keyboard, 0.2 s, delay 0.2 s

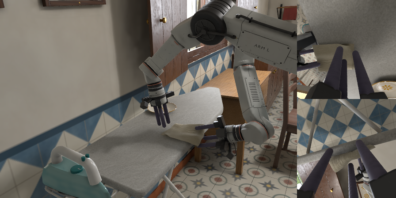R 190 531 953, -77 35 53, -35 46 -81, 69. L 36 471 991, 17 98 -9, -85 19 50, 30. Camera 1411, -2 34 94, 100 7 0

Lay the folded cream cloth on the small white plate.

R> a1 s1 L> d6 f3 i1 j1
